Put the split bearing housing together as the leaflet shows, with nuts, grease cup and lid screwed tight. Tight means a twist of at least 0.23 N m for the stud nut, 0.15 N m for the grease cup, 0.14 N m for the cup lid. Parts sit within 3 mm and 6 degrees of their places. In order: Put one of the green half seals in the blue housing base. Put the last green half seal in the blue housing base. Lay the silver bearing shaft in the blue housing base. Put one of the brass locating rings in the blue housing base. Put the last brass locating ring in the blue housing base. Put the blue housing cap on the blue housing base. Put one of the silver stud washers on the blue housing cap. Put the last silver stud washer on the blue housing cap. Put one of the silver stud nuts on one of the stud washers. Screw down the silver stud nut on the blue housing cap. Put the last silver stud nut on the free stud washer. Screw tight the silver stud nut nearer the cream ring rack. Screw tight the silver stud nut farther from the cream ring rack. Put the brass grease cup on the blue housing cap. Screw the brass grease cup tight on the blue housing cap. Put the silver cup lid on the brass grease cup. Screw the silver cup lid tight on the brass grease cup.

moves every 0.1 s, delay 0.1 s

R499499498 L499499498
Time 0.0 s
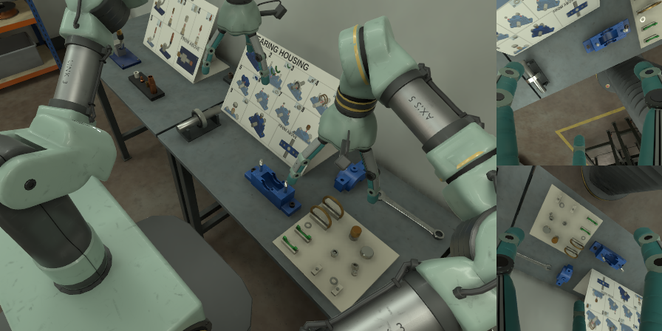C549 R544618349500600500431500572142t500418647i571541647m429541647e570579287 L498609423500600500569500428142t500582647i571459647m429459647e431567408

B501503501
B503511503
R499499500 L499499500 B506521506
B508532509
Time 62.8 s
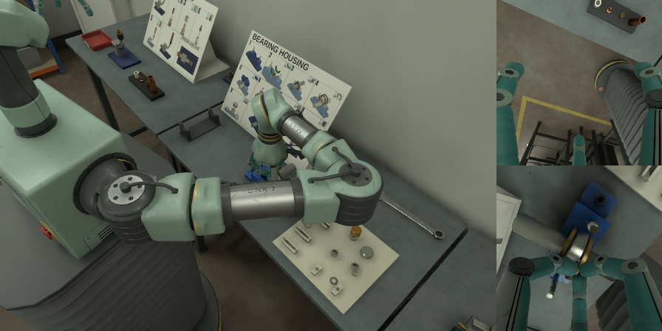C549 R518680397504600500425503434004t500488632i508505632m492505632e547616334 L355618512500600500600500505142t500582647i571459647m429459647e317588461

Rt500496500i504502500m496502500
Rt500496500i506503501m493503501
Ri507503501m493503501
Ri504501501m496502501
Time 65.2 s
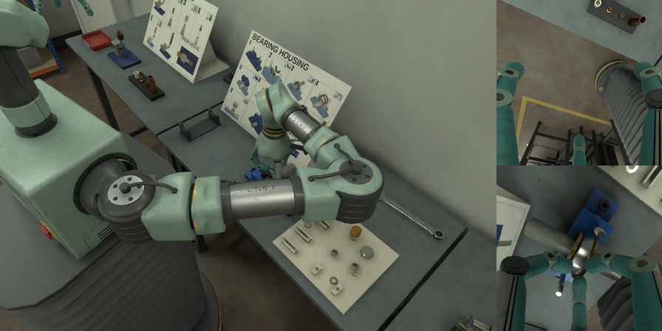C549 R520678399504600500425503434018t500483632i515508632m485509632e547615334 L356618512500600500600500505142t500582647i571459647m429459647e317588461

R500506498
R499505498
hold
hold
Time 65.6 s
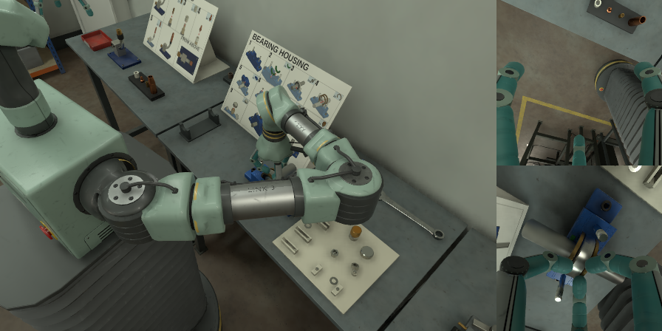C549 R521680398504600500425503434018t500483632i515508632m486509632e547616334 L356618512500600500600500505142t500582647i571459647m429459647e316588461

hold
R500489499500500501500m499500501
R500478499500500502500
R501469500
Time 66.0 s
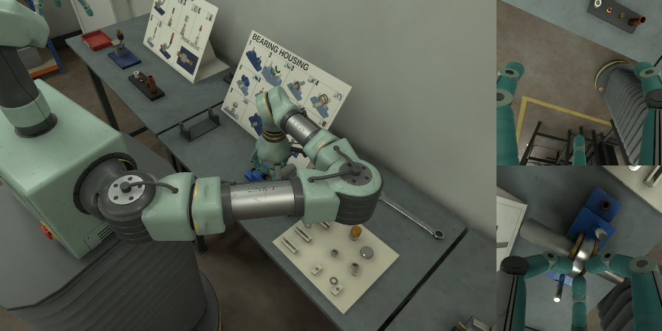C549 R520678399503600500425502434018t500483632i515508632m485508632e547615334 L356618512500600500600500505142t500582647i571459647m429459647e316588461

R501467500500500502500
R501470500500500502500
R500475499500500502500
R499483499
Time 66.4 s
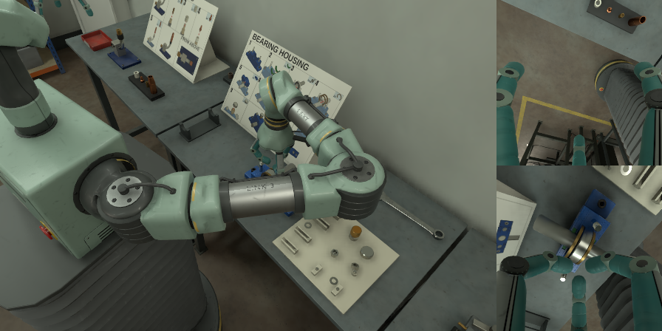C549 R520668399501600500425500434018t500483632i515508632m485508633e547610334 L356618512500600500600500505142t500582647i571459647m429459647e316588461

hold
hold
hold
R500499498
hold
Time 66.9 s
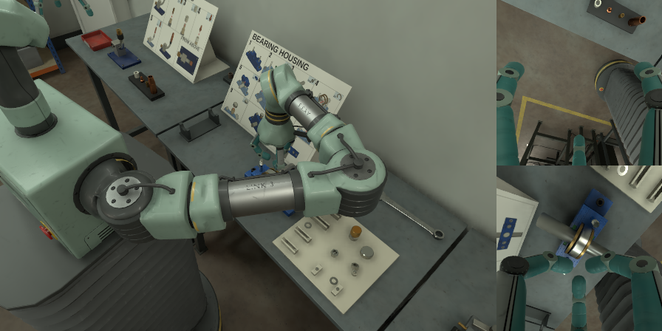C549 R520666399500600500425500434018t500483632i515508632m485508633e547609334 L356618512500600500600500505142t500582647i571459647m429459647e317588461

hold
hold
R501500498
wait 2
Rt500498503i502502503m498502502
Rt500484511i514508511m486508511
Rt500462517i534520517m466520517
Rt500450512i548528511m452528511
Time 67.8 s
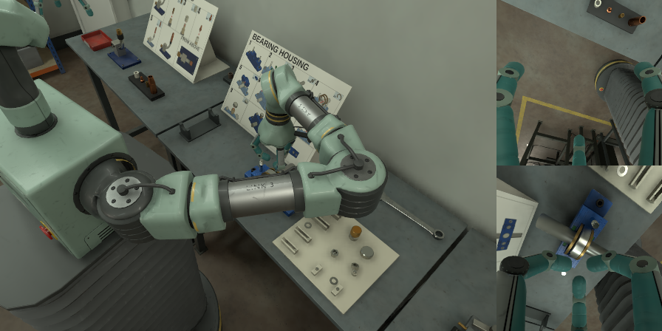C549 R521666399500600500425500434037t500473640i523513640m477513640e547609333 L356618512500600500600500505142t500582647i571459647m429459647e316588461

Rt500457503i542524502m458524502
Rt500472498
Rt500486497
hold
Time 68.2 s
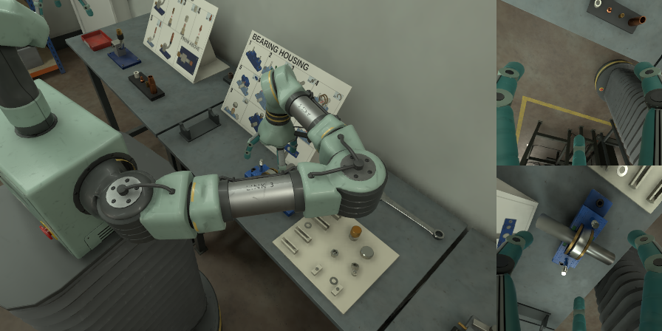C549 R521666399500600500425500434142t500422648i569540647m431540647e547609333 L356618512500600500600500505142t500582647i571459647m429459647e316588461

Rt500498499m499501500
R508496500500494500500t500510500i492496500m508496500
R522493501500483500500t500514500i489494500m511494500
R538491503500471500500t500511500m510494500
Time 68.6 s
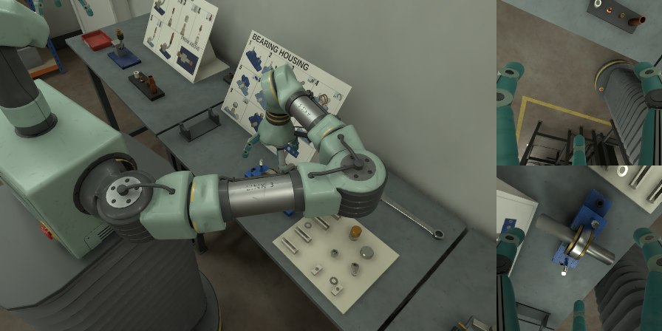C549 R522666399500600500427500432136t500424647i566538647m434538647e547608333 L356618512500600500600500505142t500582647i571459647m429459647e316588461

R551492503500462500500t500500501i497498501m502499501
R558494503501456500500t500496500i499499500m501499500
R562496503501454500500t500499500
R562497504501453500500t500503499m502499499
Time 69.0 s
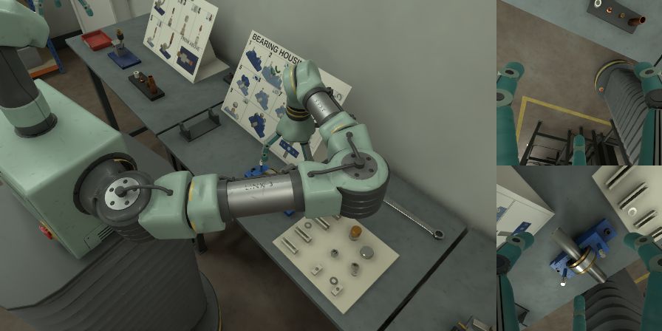C549 R537664400500600500460500408124t500428647i560534647m440535647e546605330 L356618512500600500600500505142t500582647i571459647m429459647e316588461

R561498505500452500500t500503500i497498500m502499500
R561499506500452499500t500507501i491495501m508496501
R563502506500452499500t500501500i498499500m502499500
R565508506501455499500i503502499m498501499
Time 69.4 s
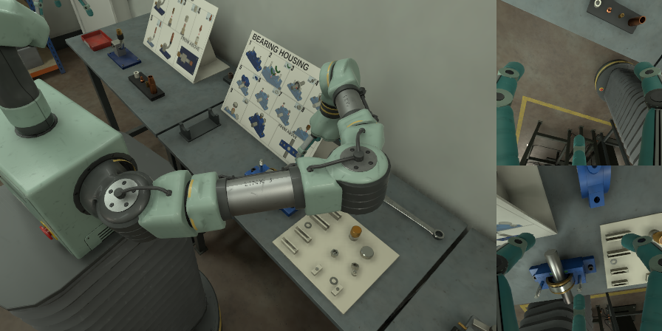C549 R557664403499600500511500401113t500434648i554531647m445532647e546603334 L356618512500600500600500505142t500582647i571459647m429459647e316588461

R565517506501458499500t500498499i505503499
R560524506501465499500
R553526505500473499500
R542524504500481499500
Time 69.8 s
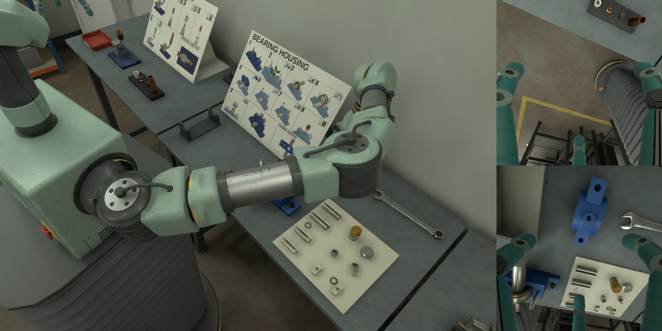C549 R577669405499600500552500415119t500432647i558534646m442534646e545606344 L356618512500600500600500505142t500582647i571459647m429459647e316588461

R531519502500487499500
R519514500501491499500
R510507499
hold
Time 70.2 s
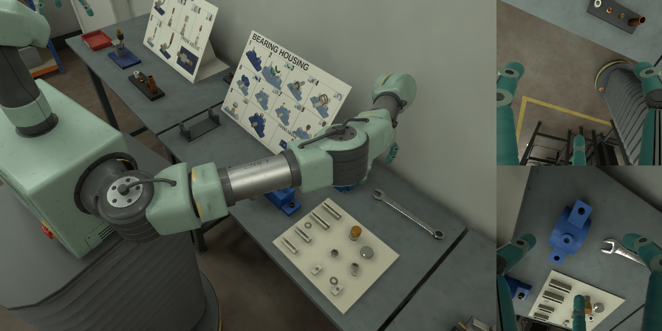C549 R587676406499600500564500424119t500432647i559534646m442534646e544610351 L356618512500600500600500505142t500582647i571459647m429459647e316588461

hold
hold
hold
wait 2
R498499499
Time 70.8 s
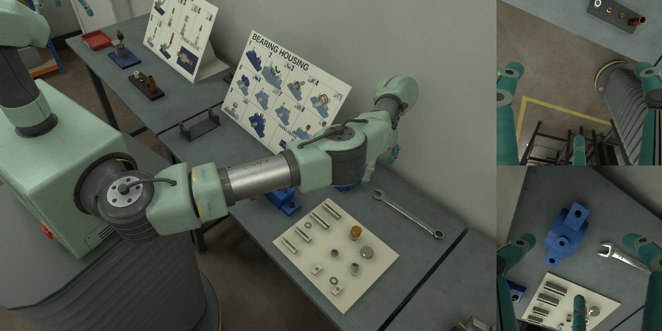C549 R588676407500600500565500424119t500432647i559534646m442534646e544611351 L356618512500600500600500505142t500582647i571459647m429459647e316588461

hold
hold
hold
R499513499500501500500
R498527499
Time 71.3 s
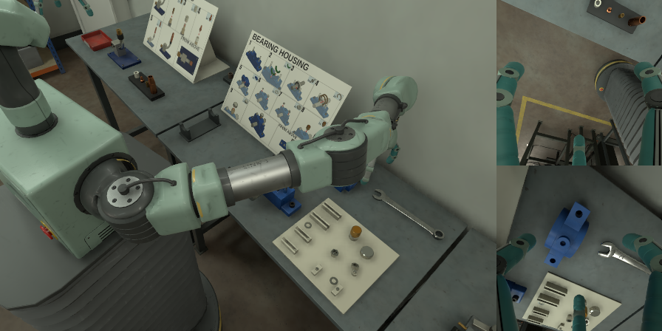C549 R587677407500600500565500424119t500432647i559534646m442534646e544611351 L356618512500600500600500505142t500582647i571459647m429459647e316588461

R498538499
R498539499
R499532499
R499524499
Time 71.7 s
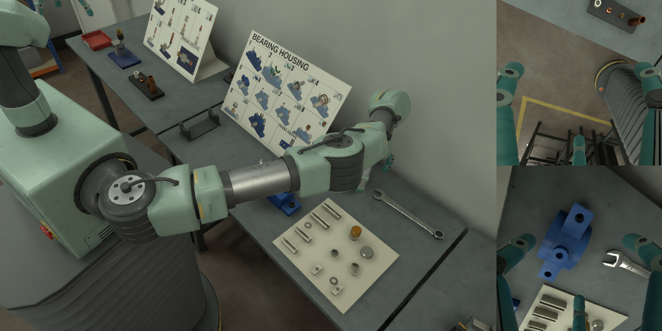C549 R587689407500600500565500424119t500432647i559534646m441534646e544618352 L356618512500600500600500505142t500582647i571459647m429459647e316588461

hold
R499506499
hold
hold
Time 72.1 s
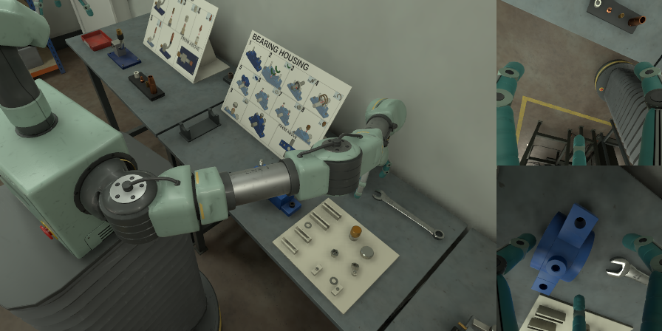C549 R587692407500600500565500424119t500432647i559534646m441534646e544620352 L356618512500600500600500505142t500582647i571459647m429459647e316588461

hold
Rt500507500i496497500m505497500
Rt500508500i495497500
Rt500506500i495497500m505497500
Rt500501500i495497500m505497500
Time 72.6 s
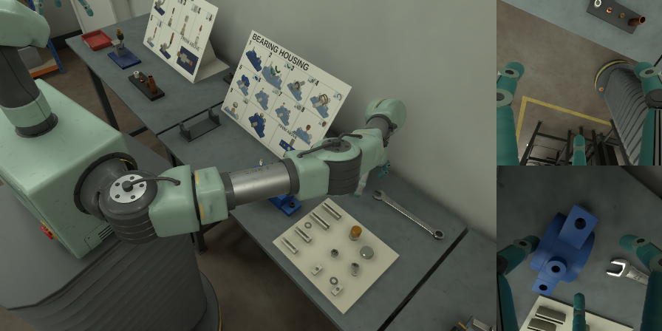C549 R587693407500600500565500424108t500439647i554531646m446531646e544620352 L356618512500600500600500505142t500582647i571459647m429459647e316588461

Rt500496500i495497500m505497500
Ri495497500m505497500
Ri495497501m505497501
Ri495497500m505497500
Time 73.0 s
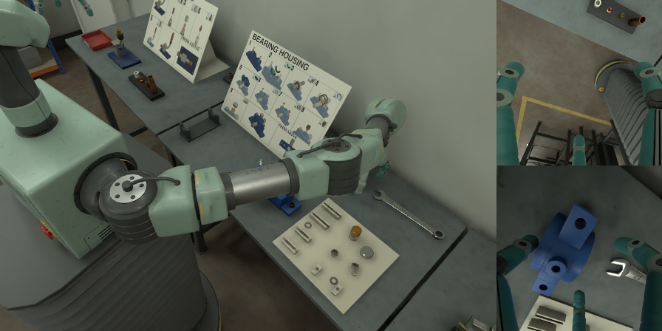C549 R587693407500600500565500424102t500435647i549528646m452528646e544620352 L356618512500600500600500505142t500582647i571459647m429459647e316588461

Ri495498500m505497500
Ri496498500m504498500
Ri495498500m505497500
Ri496497500
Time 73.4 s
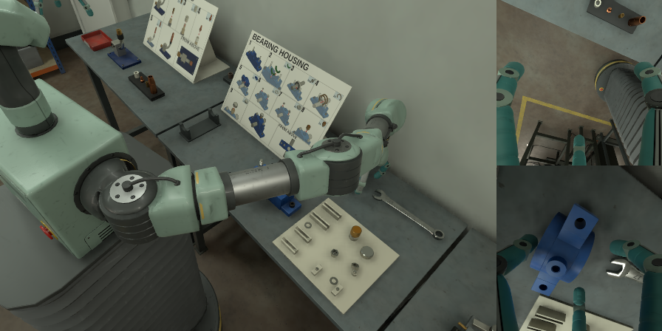C549 R587693407500600500565500424094t500435647i543525647m457525646e544620352 L356618512500600500600500505142t500582647i571459647m429459647e316588461

Ri496497500m504497500
Ri496497500m504498500
Ri496498500m504498500
Ri496498500m504498500
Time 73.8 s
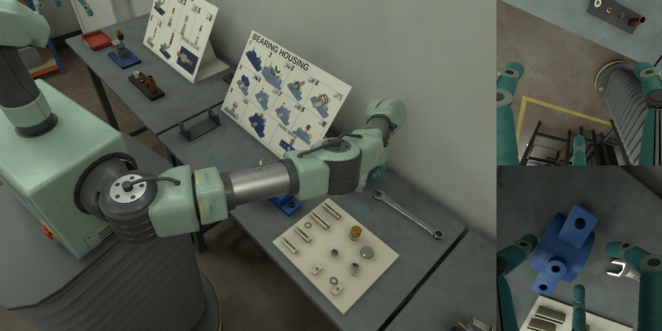C549 R587693407500600500565500424088t500434647i539522646m461522646e544620352 L356618512500600500600500505142t500582647i571459647m429459647e316588461

Ri496498500m504498500
Ri496498500m504498500
Ri496498500m504498500
Ri496498500m504497500
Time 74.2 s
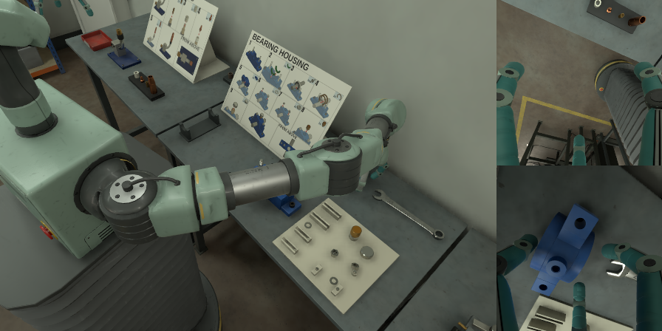C549 R587693407500600500565500424080t500434647i534520647m466520647e544620352 L356618512500600500600500505142t500582647i571459647m429459647e316588461

Ri496498500m504497500
Ri496498500m504497500
Ri496498500m504498500
Ri496497500m504498500
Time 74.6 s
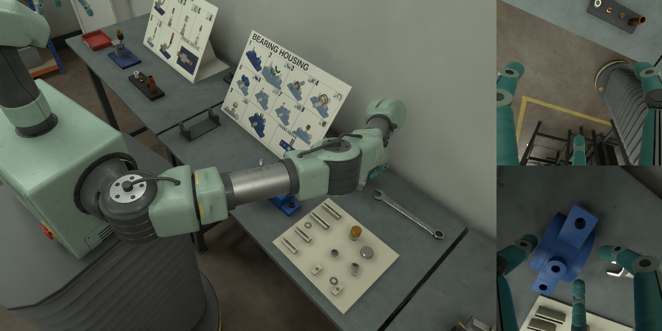C549 R587693407500600500565500424073t500434647i530517647m471517646e544620352 L356618512500600500600500505142t500582647i571459647m429459647e316588461

Ri496497500m504498500
Ri496498500m504498500
Ri496498500m504498500
Ri496498500m504498500
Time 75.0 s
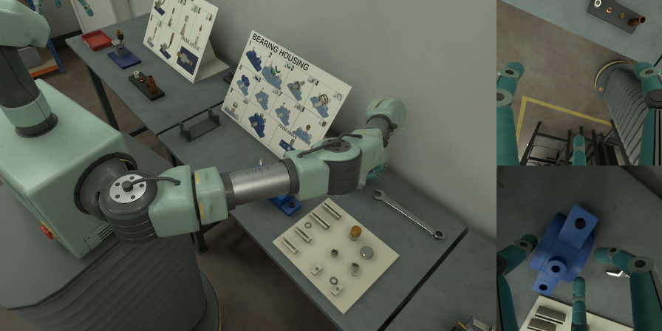C549 R587693407500600500565500424066t500434647i525515647m475514646e544620352 L356618512500600500600500505142t500582647i571459647m429459647e316588461

Ri496498500m504498500
Ri496498500m504498500
Ri496498500m504498500
Ri496497500m504498500
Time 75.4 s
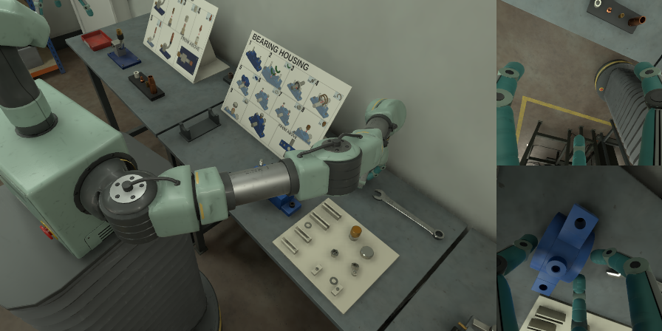C549 R587693407500600500565500424059t500434647i521512647m480512647e544620352 L356618512500600500600500505142t500582647i571459647m429459647e316588461

Ri496497500m504497500
Ri496497500m504497500
Ri496498500m504497500
Ri495498500m504498500
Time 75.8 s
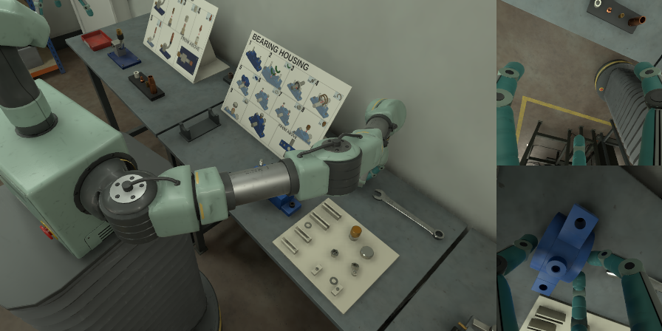C549 R587693407500600500565500424052t500434647i516509647m484509647e544620352 L356618512500600500600500505142t500582647i571459647m429459647e316588461

Ri495498500m505498500
Ri495497500m505498500
Ri495497500m505497500
Ri495497500m505497500
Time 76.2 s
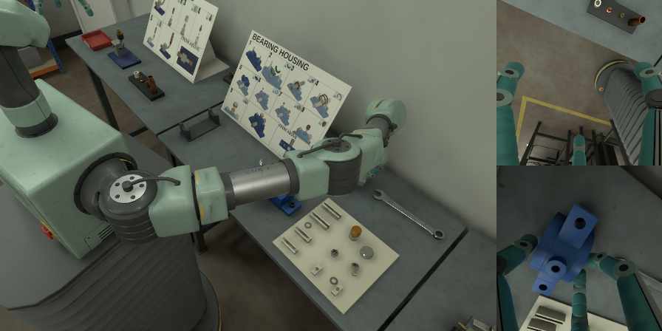C549 R587693407500600500565500424046t500434647i512507647m489507647e544620352 L356618512500600500600500505142t500582647i571459647m429459647e316588461

Ri495496499m500499499
Ri494496499
Rt500510500i496497497m505496497
Rt500518500i488492492m514491493
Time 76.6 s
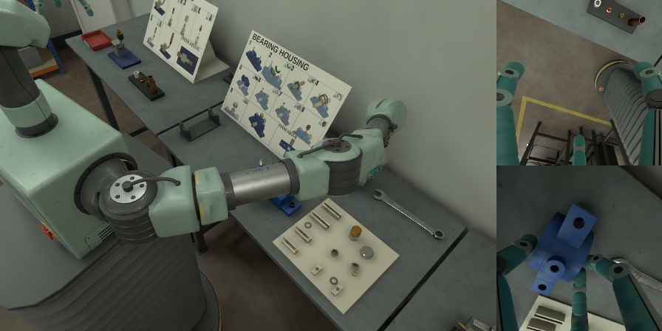C549 R587693407500600500565500424040t500437647i507505647m490506646e544620352 L356618512500600500600500505142t500582647i571459647m429459647e316588461

Rt500525499i480487484m522487486
Rt500530497i475483478m526483479
hold
Rt500528497m523483480
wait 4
R500497498
hold
hold
hold
R499486498
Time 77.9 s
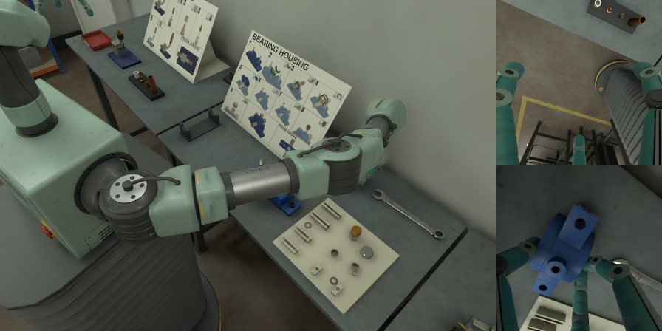C549 R587693407500600500565500424034t500441646i505506646m495506645e544620352 L356618512500600500600500505142t500582647i571459647m429459647e316588461

R498474497
R497456498
R495442499
R493429500501502500500
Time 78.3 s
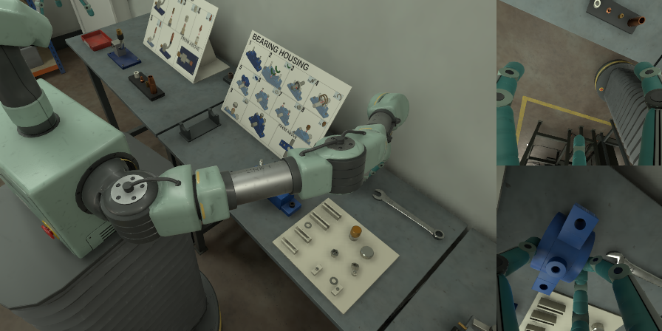C549 R587684407500600499565499424034t500441646i505506646m495506645e544614350 L356618512500600500600500505142t500582647i571459647m429459647e316588460

R490425499501504501500
R479430497500513501500
R465442494500522501500
R449459491500532501500
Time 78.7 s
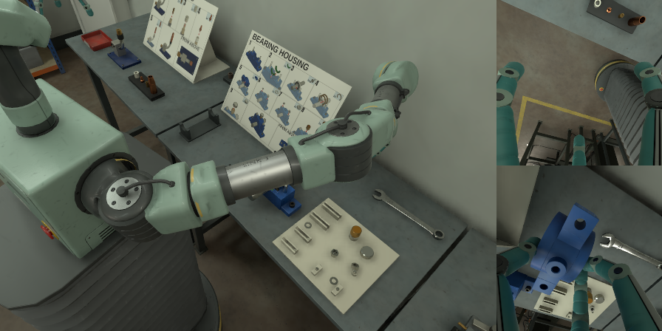C549 R584665407500600499559499419034t500441646i505506646m495506645e544605348 L356618512500600500600500505142t500582647i571459647m429459647e316588460

R438474488501539500500
R432485486501543500500
R429490485501545501500
R429493484501545501500
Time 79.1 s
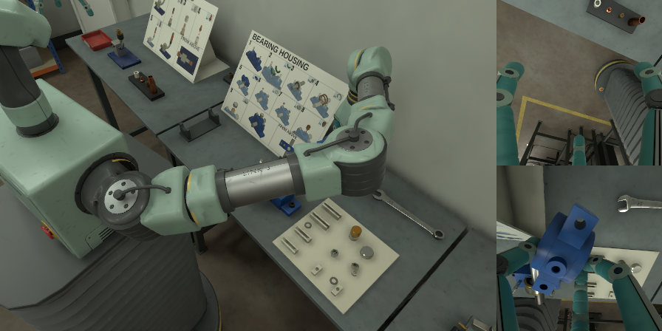C549 R565658403501600499521499402034t500441646i505506646m495506645e545599337 L356618512500600500600500505142t500582647i571459647m429459647e316588460

R430493483501545501500
R429494484501545501500
R429494485501546501500
R429495486501545501500
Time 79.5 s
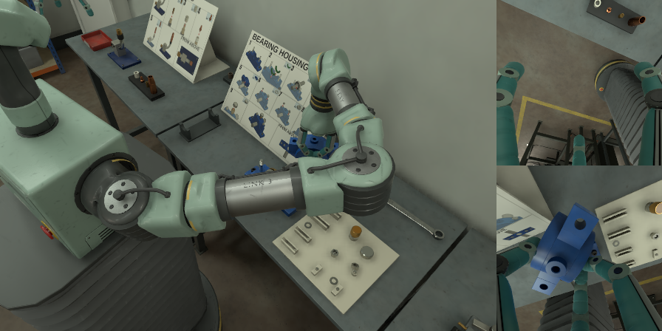C549 R543657398500600499473499404034t500441646i505506646m495506645e546600328 L356618512500600500600500505142t500582647i571459647m429459647e316588461

R432496487501542500500
R441501489501537500500m524483480e501507508
R453508492501530500500e502509510
R469513495501520501500e502511509
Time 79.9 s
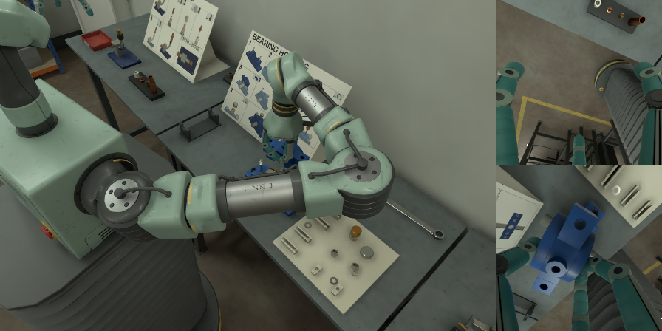C549 R520658394501600499431500428034t500441646i505506646m495506646e546603329 L356618512500600500600500505142t500582647i571459647m429459647e316588461

R483515498e502511507
R492511499e501508504
R497505499e500504502
Re500501501
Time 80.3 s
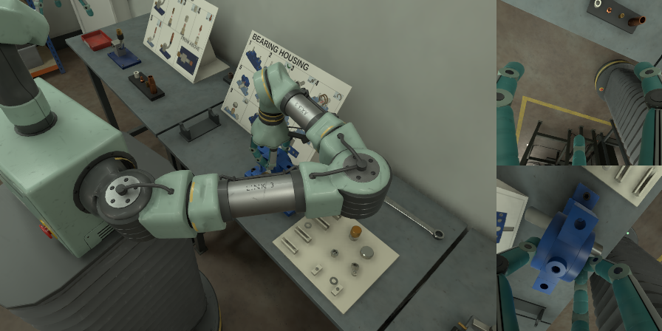C549 R516663394499600499424499435034t500441646i505506646m495506646e547606331 L356619512500600500600500505142t500582647i571459647m429459647e316588461

R499496498501500499500
hold
hold
hold
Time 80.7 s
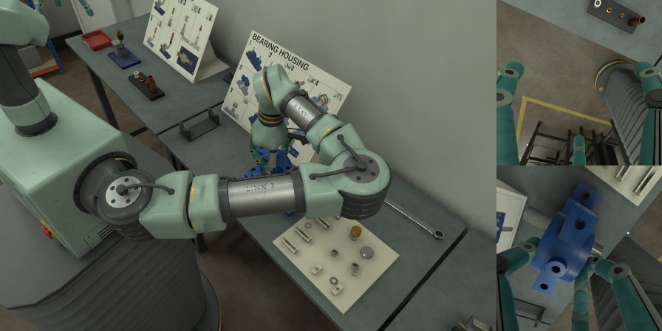C549 R516663394499600499424499435034t500441646i505506646m495506646e547607331 L356618512500600500600500505142t500582647i571459647m429459647e316588461

R500495499501500499500
hold
R500495500
hold
R500496500
R500496499
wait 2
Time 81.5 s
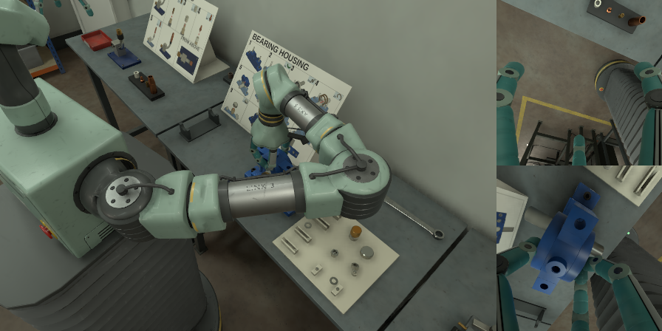C549 R516664394499600500424499435034t500441646i505506646m495506646e547607331 L356618512500600500600500505142t500582647i571459647m429459647e316588461

R499498499502500499500
R499501499503501499500
R499504499503501500500
R500505498503501500500
R500505498503501500500
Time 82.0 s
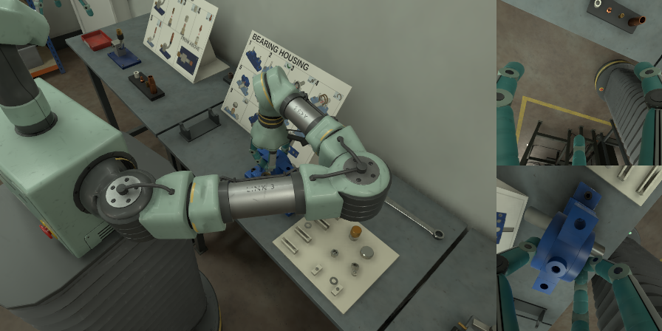C549 R516665394499600501424500435034t500441646i505506646m495506646e547608330 L356618512500600500600500505142t500582647i571459647m429459647e316588461

R500503499503501500500
hold
R499498499
hold
